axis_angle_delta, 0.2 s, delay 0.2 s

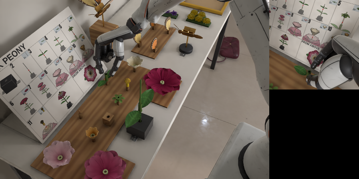R 703 -109 814, -11 41 -91, 96 29 1, 9, tips 21 45 177, 22 88 178, 9 62 105, -14 57 93, -30 55 84. Camera 161 460 1540, 40 -55 -73, -82 -58 0

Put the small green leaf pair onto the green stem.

position: -0.1 0.6 -1.5; rotation: -0.32 -0.85 -0.42 0.2; gripper: 0.6; thumb: 0.0 0.1 0.0; index: 0.0 -0.1 0.0; middle: 0.0 0.0 0.0; ring: 0.0 0.0 0.0; little: 0.0 0.0 0.0
